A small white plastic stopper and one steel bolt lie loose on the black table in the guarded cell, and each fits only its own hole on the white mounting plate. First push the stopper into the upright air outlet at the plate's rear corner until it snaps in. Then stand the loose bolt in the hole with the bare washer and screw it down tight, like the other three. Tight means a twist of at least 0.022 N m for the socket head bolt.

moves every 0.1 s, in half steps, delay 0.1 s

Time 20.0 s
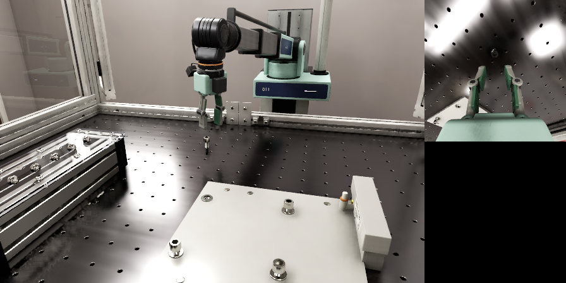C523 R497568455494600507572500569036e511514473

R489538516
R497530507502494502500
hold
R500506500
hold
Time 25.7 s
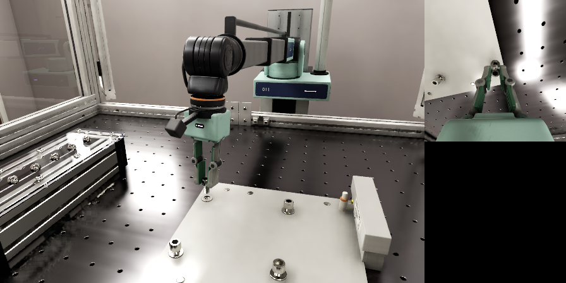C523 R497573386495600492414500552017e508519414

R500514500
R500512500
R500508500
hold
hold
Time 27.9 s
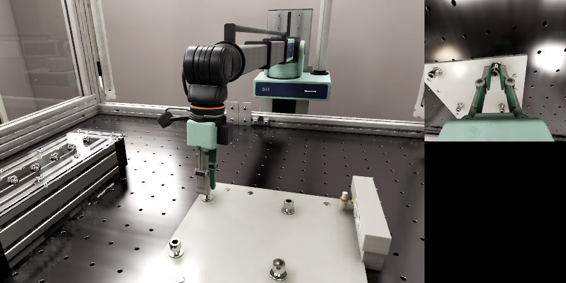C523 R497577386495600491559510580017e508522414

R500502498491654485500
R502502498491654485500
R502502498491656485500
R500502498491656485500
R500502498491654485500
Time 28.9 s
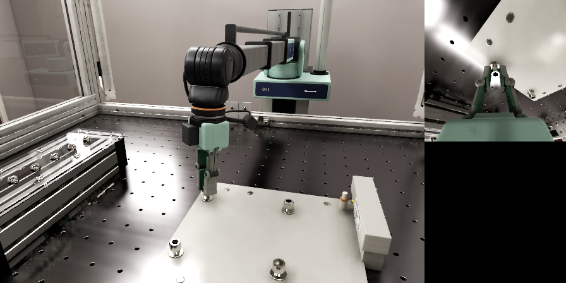C523 R497577386494600492526493404017e508523414

R500500500491656485500
R500500500490656488500
R500500500490654488500
R500500500490654488500
R500500500490652488500
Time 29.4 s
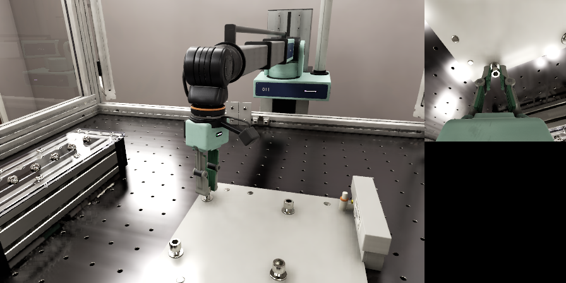C523 R497577386495600491418491444017e508523414

R500500500492644487500
R500500500494612491500
R500500500497574492514
R500500500499538496510
hold
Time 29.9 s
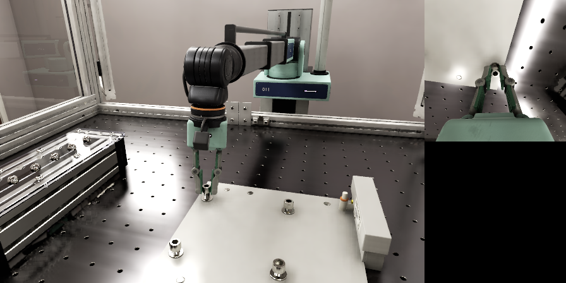C523 R497577386495599491401497515017e508523414

hold
hold
hold
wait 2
R500500500501450504500
R500500500504400510500
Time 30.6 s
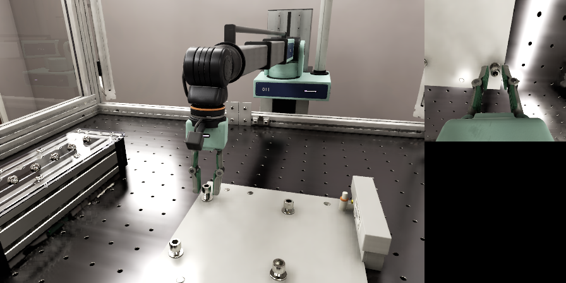C523 R497577386495600491401496512027e508523414

R500500500506362513500
R500500500508350513500
R500500500508346513500
R500500500508346513500
R500500500506346513500
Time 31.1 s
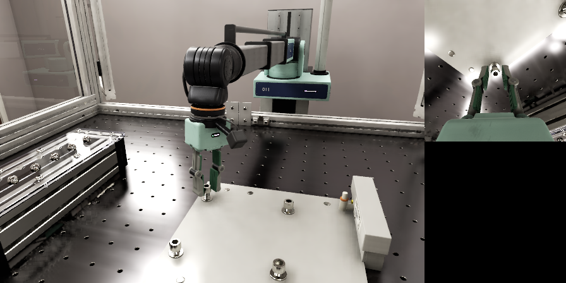C523 R497577386495600491432491427027e508523414

R500500500506346513500
R500500500506346513500
R500500500507346515500
R500500500509346515500
R500500500509346515500
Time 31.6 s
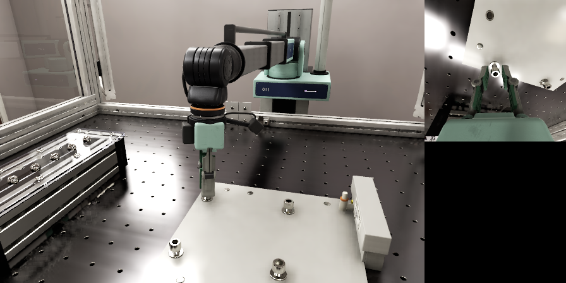C523 R497577386495599491537493407027e508523415

R500500500508346513500
R500500500508344513500
R500500500506344513500
R500500500506346513500
R500500500507346515500
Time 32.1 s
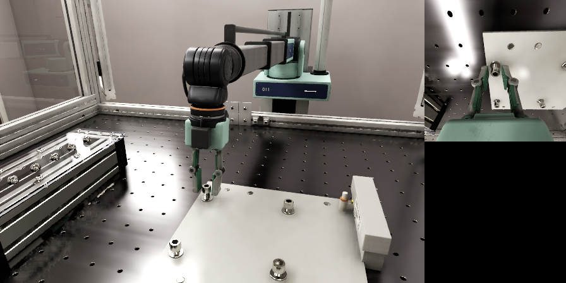C523 R497577386495599491600504493027e508523415

R500500500509346515500
R500500500509346515500
R500500500508346513500
R500500500506346513500
R500500500506346513500
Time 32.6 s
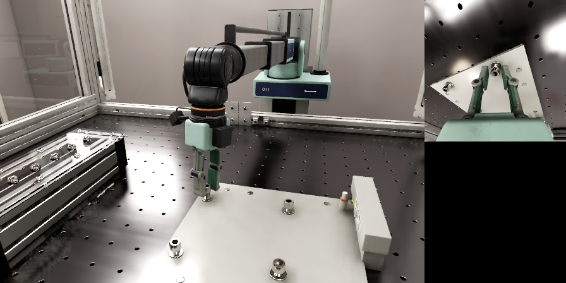C523 R497577386495600491549510586027e508523414

R500500500506344513500
R500500500509344515500
R500500500509346515500
R500500500506352513500
R500500500506386509500
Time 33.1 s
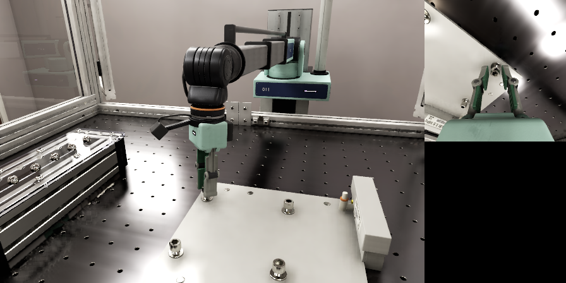C523 R497577386495600491435503576027e508523414

R500500500503424506487
R500500500503462504500
R500500500500484502500
hold
hold
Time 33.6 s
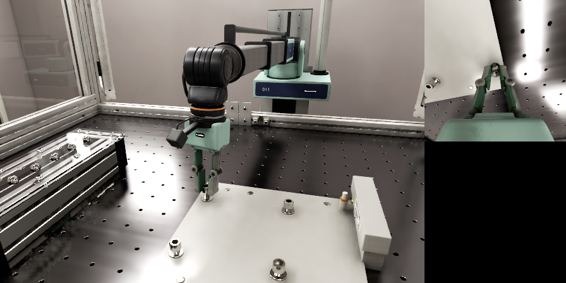C523 R497577386495600491413500549017e508523414

R500500500500500500496
hold
hold
R500500500497550496500
R500500500494600491500
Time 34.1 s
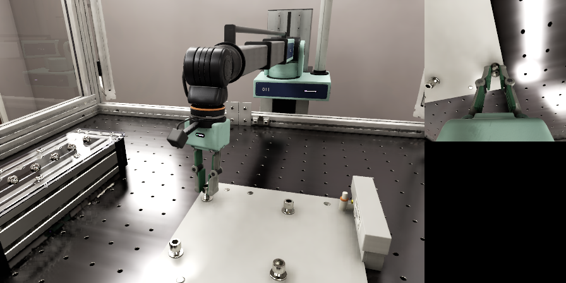C523 R497577386495599491416501554017e508523414

R500500500494638487500
R500500500492650487500
R500500500491652485500
R500500500492654487500
R500500500491654485500
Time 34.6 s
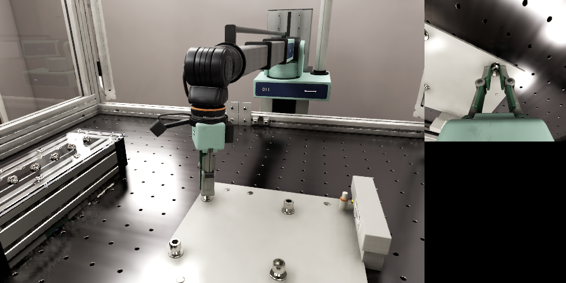C523 R497577386495600491505509599017e508523414

R500500500491654485500
R500500500491654485500
R500500500492654487500
R500500500492656487500
R500500500492656487500
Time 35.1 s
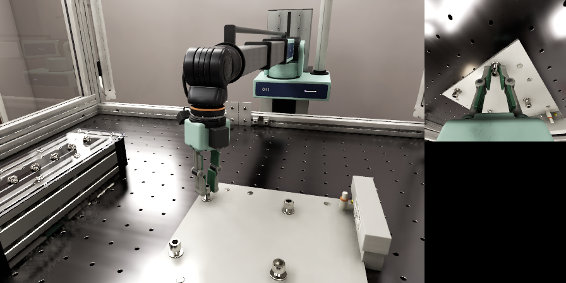C523 R497578386495599491592508538017e508523415

R500500498491654485500
R500500498491654485500
R500500498491654485500
R500500500493654485500
R500500500493654485500
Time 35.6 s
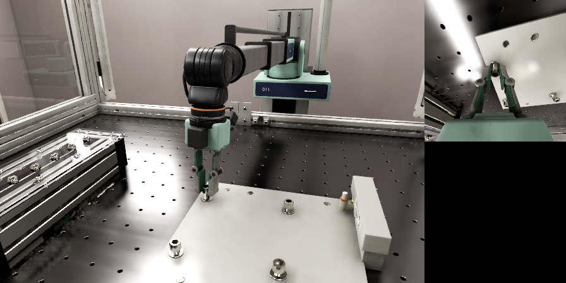C523 R497578386495600491567497426017e508523415

R500500500491654485500
R500500500492656487500
R500500500492656487500
R500500500492654487500
R500502500489654486500
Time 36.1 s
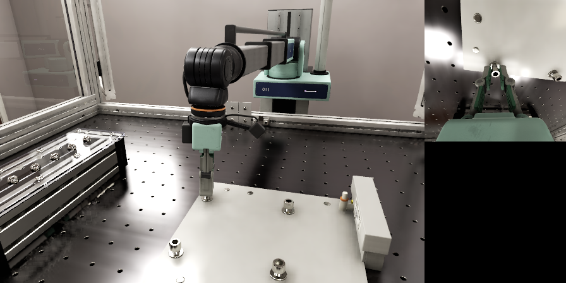C523 R497578386495600492472491404017e508523414

R500502500490654488500
R500502500492654487500
R500502500492654487500
R500502500492648487500
R500502500494616489500
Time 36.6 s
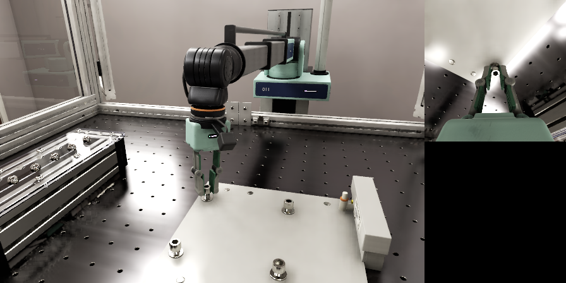C523 R497578386495599491400494492017e508523415

R500500500497576492515
R500500498497538496510
hold
hold
R500500500
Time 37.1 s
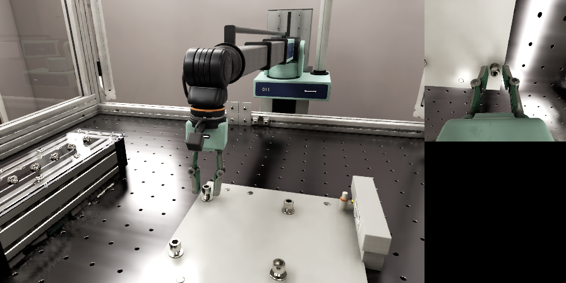C523 R497578386495599491401497517027e508523415

hold
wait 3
R500500500503452506500
R500500500506402509500
R500500500508362513500
R500500500508350513500
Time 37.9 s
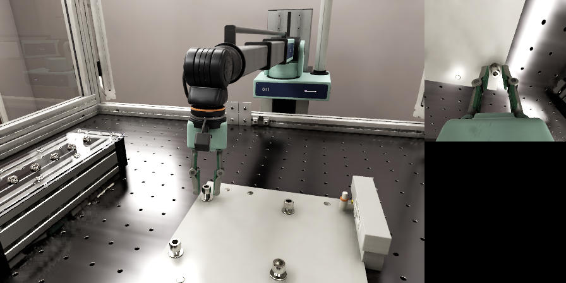C523 R497578386495599491401494484027e508523414

R500500500508346513500
R500500500508346513500
R500500500506346513500
R500500500506346513500
R500500500506346513500
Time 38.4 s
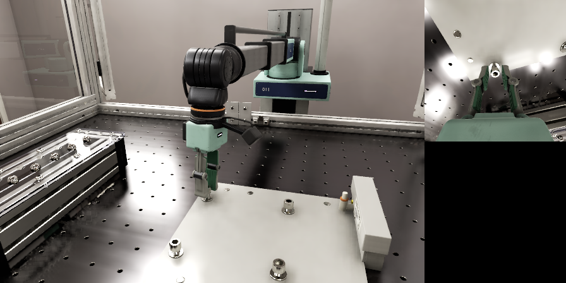C523 R497578386495599491471490405027e508523415

R500500500509346515500
R500500500509346515500
R500500500509346515500
R500500500508344513500
R500500500508344513500
